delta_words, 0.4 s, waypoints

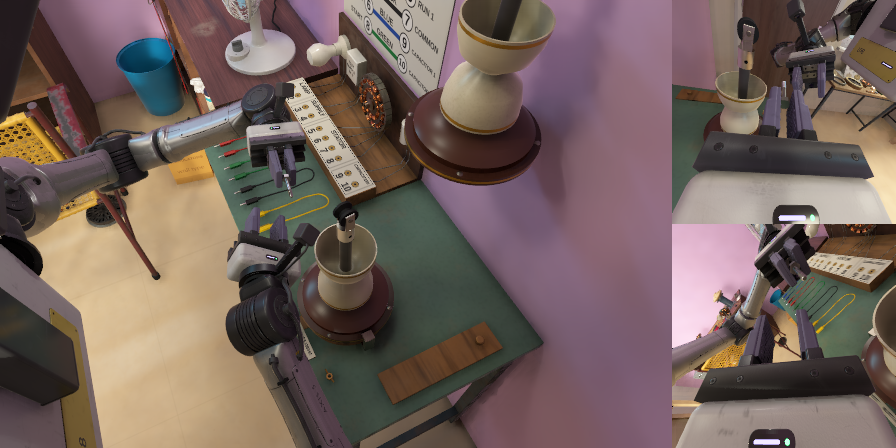R -121 589 403, -9 14 99, 86 52 1, 31. L -95 580 498, 27 -5 -96, -96 -13 -26, 12. Base. Camera 866, -1 83 56, 100 2 0

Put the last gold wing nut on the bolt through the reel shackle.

R right 9 down 38 near 27 tipnear 15 ccw 5 tipright 7 close 9 L right 58 down 11 near 22 tipaway 6 ccw 10 tipright 5 close 12 B500500500
